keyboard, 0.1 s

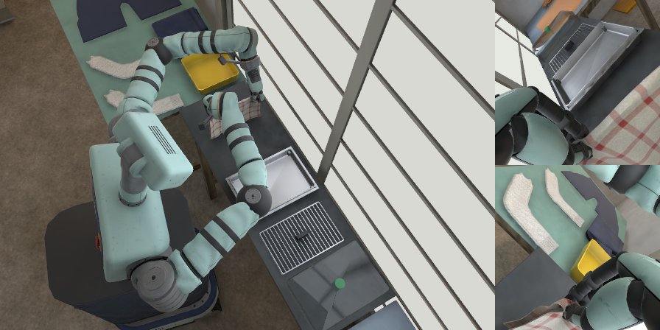R -121 1182 749, 0 100 0, -44 0 90, 0, tips 12 38 103, 18 46 105, 3 47 103. L 16 1183 814, 1 100 -1, -45 1 89, 0, tips 10 -36 103, 19 -41 105, 2 -45 104. Base. Camera 1308, 0 90 43, 100 1 0

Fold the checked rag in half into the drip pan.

-
